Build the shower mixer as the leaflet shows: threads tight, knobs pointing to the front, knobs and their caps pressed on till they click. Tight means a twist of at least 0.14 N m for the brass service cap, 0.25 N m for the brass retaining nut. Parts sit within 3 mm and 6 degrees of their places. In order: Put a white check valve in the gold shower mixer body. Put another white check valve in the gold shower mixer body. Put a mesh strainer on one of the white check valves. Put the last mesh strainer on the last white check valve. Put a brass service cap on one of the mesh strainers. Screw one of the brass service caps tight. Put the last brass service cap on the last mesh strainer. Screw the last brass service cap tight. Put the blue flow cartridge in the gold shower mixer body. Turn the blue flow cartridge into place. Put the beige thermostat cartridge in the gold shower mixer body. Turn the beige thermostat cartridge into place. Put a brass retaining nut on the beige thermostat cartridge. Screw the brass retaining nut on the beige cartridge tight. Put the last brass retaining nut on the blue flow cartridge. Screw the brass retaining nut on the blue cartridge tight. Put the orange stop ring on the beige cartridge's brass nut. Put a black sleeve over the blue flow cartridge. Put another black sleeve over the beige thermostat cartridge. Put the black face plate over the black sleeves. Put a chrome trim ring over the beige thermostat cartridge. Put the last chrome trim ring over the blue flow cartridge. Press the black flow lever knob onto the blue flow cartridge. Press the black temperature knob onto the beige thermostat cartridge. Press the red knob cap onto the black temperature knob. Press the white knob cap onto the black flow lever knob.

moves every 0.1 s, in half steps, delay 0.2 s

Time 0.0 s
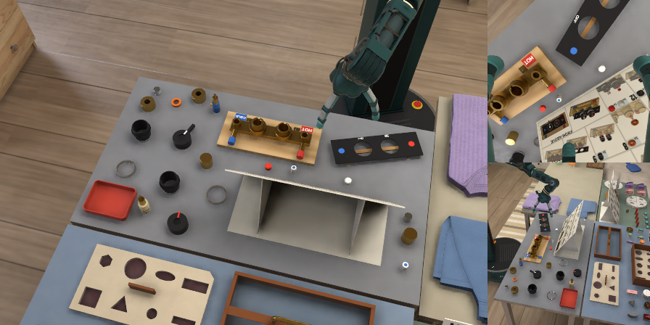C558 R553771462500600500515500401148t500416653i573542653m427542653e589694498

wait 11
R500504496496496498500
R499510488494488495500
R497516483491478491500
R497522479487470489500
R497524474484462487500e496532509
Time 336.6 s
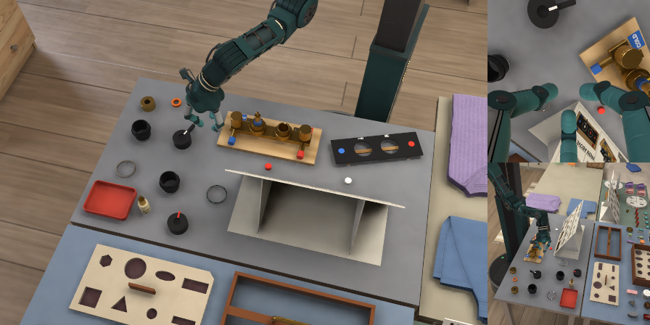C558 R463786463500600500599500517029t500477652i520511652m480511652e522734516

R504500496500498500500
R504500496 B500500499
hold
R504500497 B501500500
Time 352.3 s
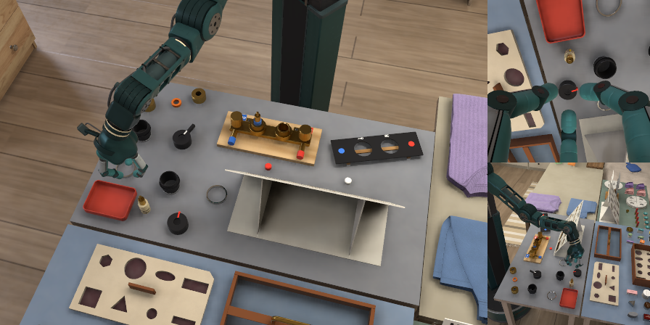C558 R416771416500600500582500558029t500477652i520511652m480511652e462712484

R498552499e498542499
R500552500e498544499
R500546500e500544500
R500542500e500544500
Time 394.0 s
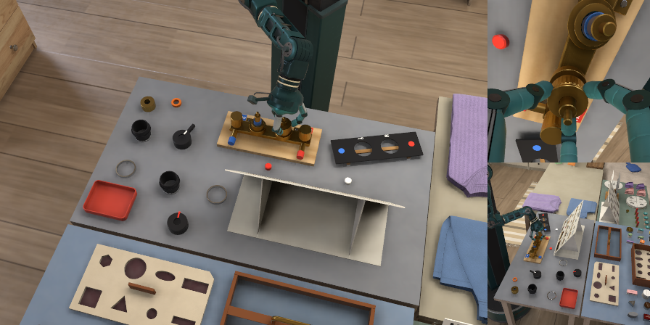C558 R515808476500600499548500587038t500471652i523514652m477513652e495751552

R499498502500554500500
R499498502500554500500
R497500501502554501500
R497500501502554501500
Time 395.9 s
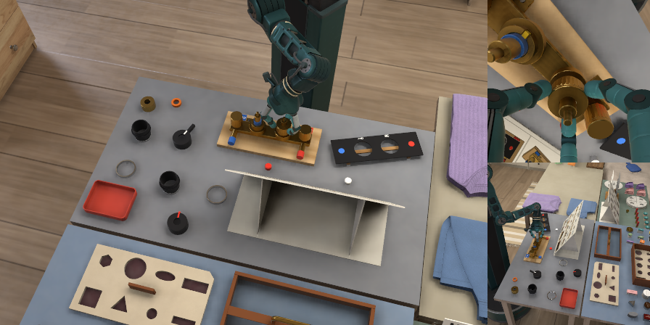C558 R515808476500600500600500506044t500469652i526515652m474515652e503750536

hold
R500500500500498500500t500501500
R500500500500466500500
R500500500498422499500
R500500500498396499500t500499500i502501500m499501501
R499498502500390500500t500499500
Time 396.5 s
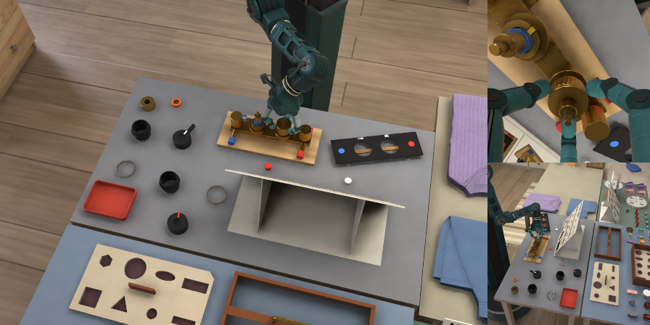C558 R515808476500600501598500522045t500469652i527515653m474515652e502750537

R499498502500392500500
R500500500498392499500m499501500
R501500498496396498500
R498500499496400498500
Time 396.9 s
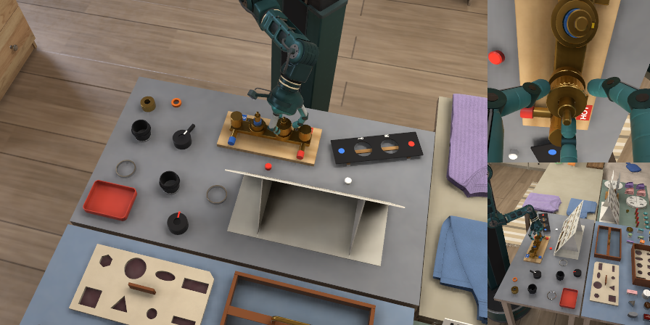C558 R515808477500600501554499584048t500468652i528516653m472516652e497751549

R499498497496424498500
R499498497498462499500t500499500
hold
hold
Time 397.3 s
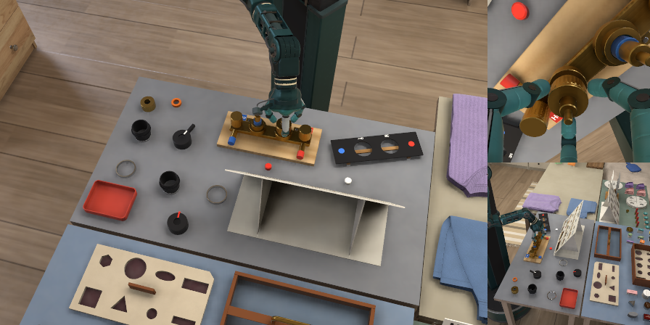C558 R515808476500600500495500600049t500468652i528516653m472516652e494750557

Rt500505500i495497500m504498500
Rt500505500
Rt500505500m504498500
Rt500505500i499500500m504498500
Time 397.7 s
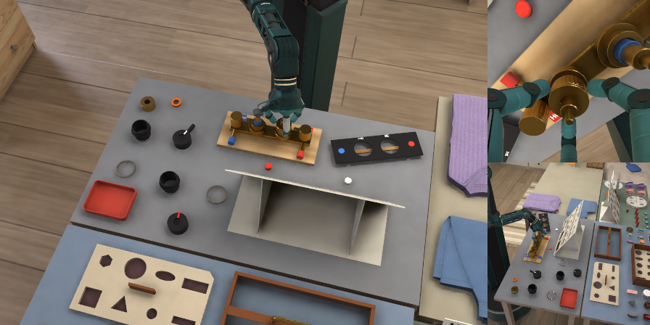C558 R515808476500600500494500600045t500469652i527515653m473516652e494750557

Rt500499500m501499500
Rt500505498i493496497m506497498
Rt500509497i487493495m511494496
Rt500511496i486492494m512493495
R500500500500510500500t500511496i485491494m513492494
R500500500500532500500t500510496i487493495m511493495
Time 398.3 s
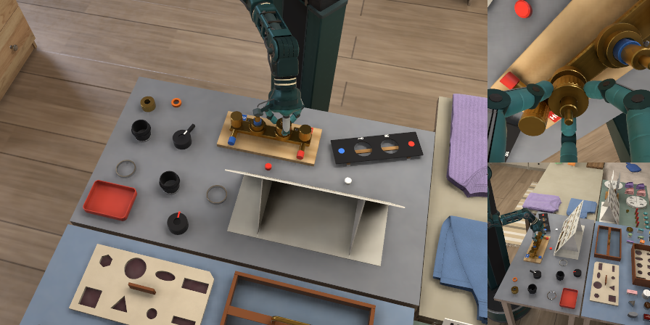C558 R515808476500600500494500600039t500472652i524514652m476514652e494750557

R502500501500548500500t500509497i488493496
R500500500500554500500m510494496
R500500500500556500500t500510496i487492494m512493495
R502500501500556500500t500512496i485491493m514492494
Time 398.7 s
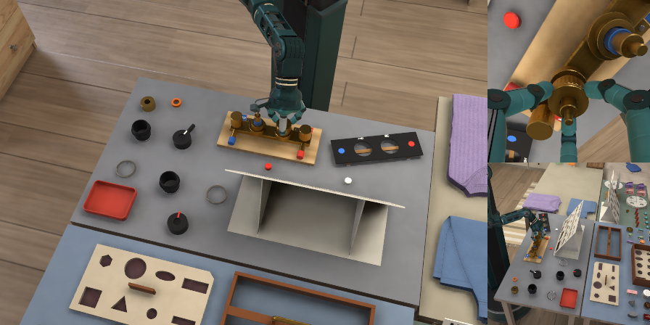C558 R515808476500600500518500598039t500472652i524514652m476514652e494750556

R502500501500554500500t500509497i488493495m511494496
R502500501500554500500m511493495
R502502501500554500500t500510497i487492495m512493495
R500502500502554501500t500511496i486492494m513492494
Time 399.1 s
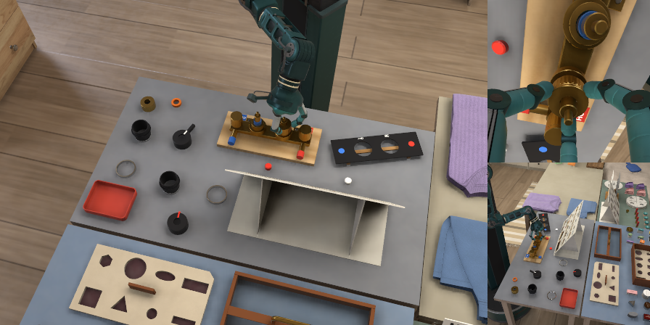C558 R515808476500600500555500584039t500472652i523514652m476514652e495751551

R500500500502554501500t500510496i488493495m511493495
R500500500500554500500t500511496i486492494m513492494
R500500500500556500500t500509497i489493496m510494496
R500500500501556498500i488493495m511493495
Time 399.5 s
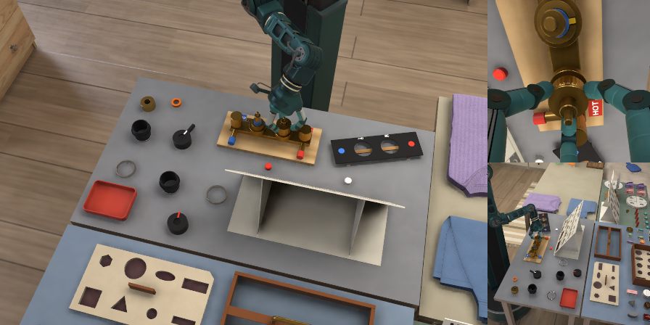C558 R515808476500600500582500557039t500472652i523514652m476514652e498751545

R500500500501554498500t500511496i486492494m513492494
R500500500502554501500t500509497i489493495m510494496
R500500500502542501500i489493495
R499500502500522500500
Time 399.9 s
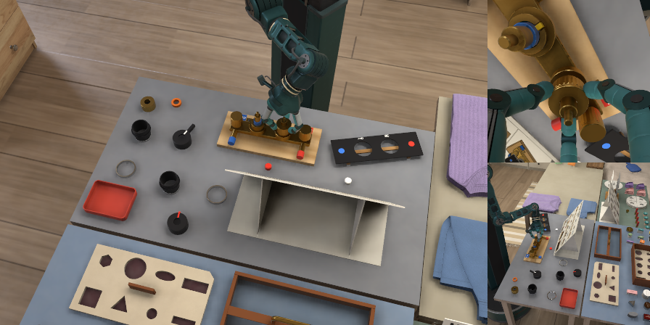C558 R515808476501600499598500520039t500472652i523514652m476514652e501750539

R499500502500506500500i488492495m511493495
Rt500511496i486491494m513492494
Rt500512495i485490493m515491493
Rt500506498i492495497m508495497
Rt500499500i500500501m500500501
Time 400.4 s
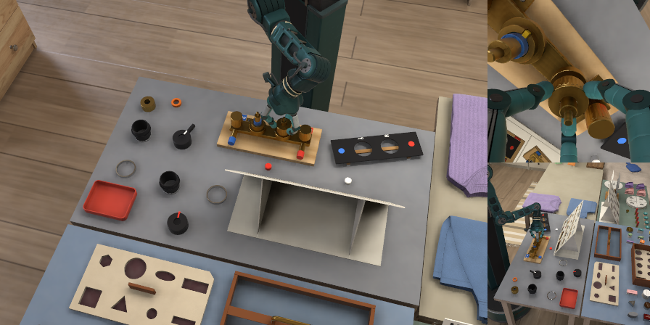C558 R515808476500600500600500506038t500472652i523514652m476514652e503750536

Ri501501500m499501500
Rt500498500i501501500m499501500
Rt500498500i502501499m498501499
R500500500t500497500i502501500m498501500
Rt500498500i502501500m498501500
hold
R501500498500476500500i502501500
R501500498500434500500t500499500
R502500501500404500500
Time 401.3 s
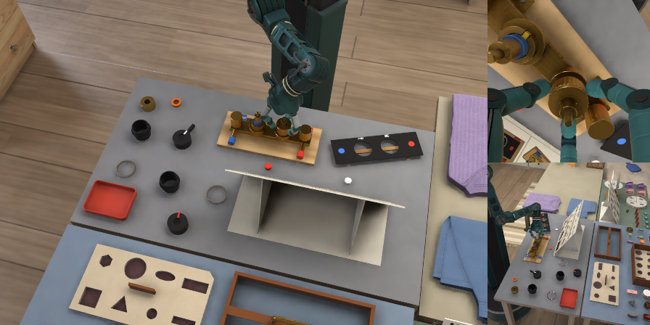C558 R515808476500600500600500506047t500468652i527515652m472516652e503750536

R499500502498392499500
R499500502498390499500
R499500502498390499500
R500498500498392499500
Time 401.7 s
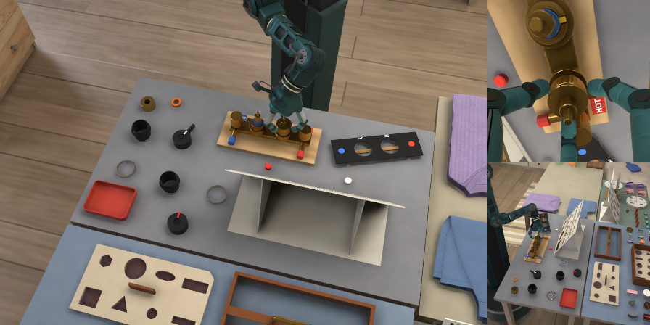C558 R515808476500600501580500561049t500467652i528516652m472516652e498751545

R498498499498396499500
R499498497498416499500
R499498497498452499500
hold
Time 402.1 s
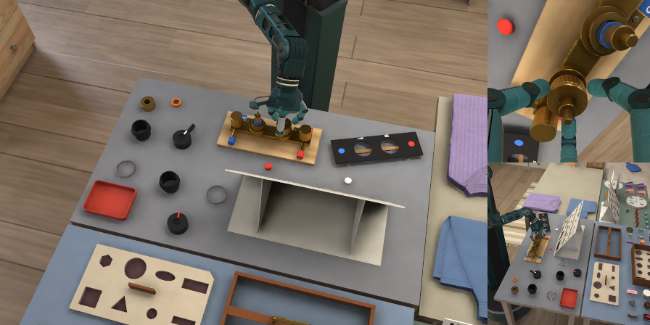C558 R515808477500600501515499599049t500467652i528516652m472516652e494750555

hold
Rt500504500i496498500m504498500
Rt500505500
Ri496497500m504498500
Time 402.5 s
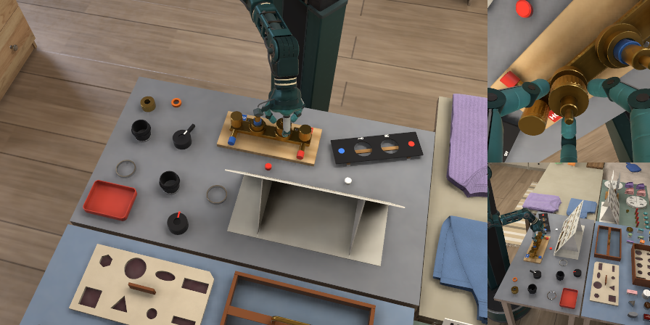C558 R515808476500600500493500600049t500467652i528516652m472516652e494750557

Rt500505500i496497500m504498500
R500500500500508500500t500501500i498499500m501499500
R500500500500528500500t500506498i492496497m507496497
R502502501500546500500t500511496i486492494m514492494
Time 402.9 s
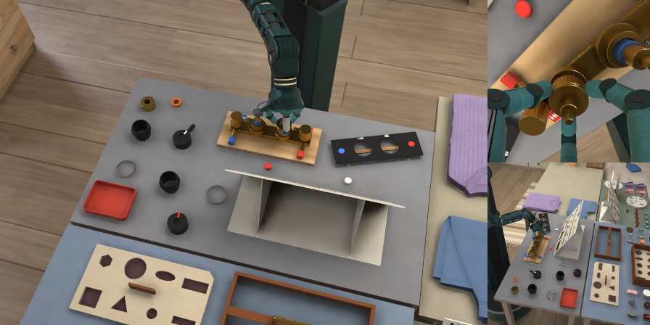C558 R515808476500600500494500600041t500471653i525514653m475514653e494750557

R502502501500554500500t500514494i483490492m517490492
R500500500500556500500t500513495m516491493
R500500500500556500500
R500500500500554500500
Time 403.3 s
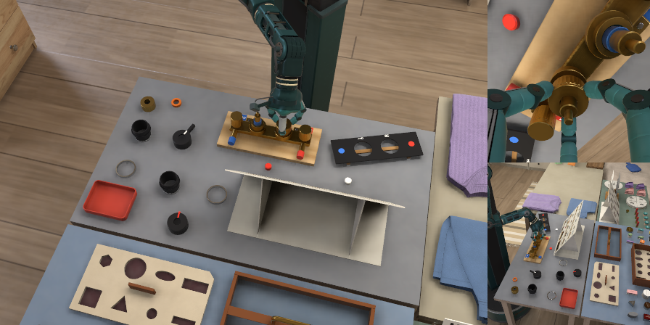C558 R515808476500600500521500598039t500472652i524514652m477514652e494750555

R500500500500554500500
R500500500500554500500
R500500500502554501500
R500500500502554501500
